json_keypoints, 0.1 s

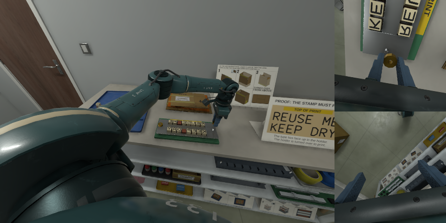R 306 -329 1148, 0 0 -100, 0 100 0, 110. L 594 182 950, 0 1 -100, 82 58 0, 26. Base. Head 44 38. Camera 92 60 1371, 57 55 -61, 70 -72 0
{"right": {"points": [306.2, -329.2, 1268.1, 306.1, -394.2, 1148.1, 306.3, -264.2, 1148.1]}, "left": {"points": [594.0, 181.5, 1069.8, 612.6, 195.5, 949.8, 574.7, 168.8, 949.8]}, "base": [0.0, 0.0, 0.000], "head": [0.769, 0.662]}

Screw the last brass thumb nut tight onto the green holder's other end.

{"right": {"points": [306.0, -328.9, 1268.3, 305.9, -393.9, 1148.3, 306.1, -263.9, 1148.3]}, "left": {"points": [596.4, 158.9, 1060.8, 610.6, 167.8, 940.8, 582.9, 149.9, 940.8]}, "base": [0.0, 0.1, 0.000], "head": [0.766, 0.662]}
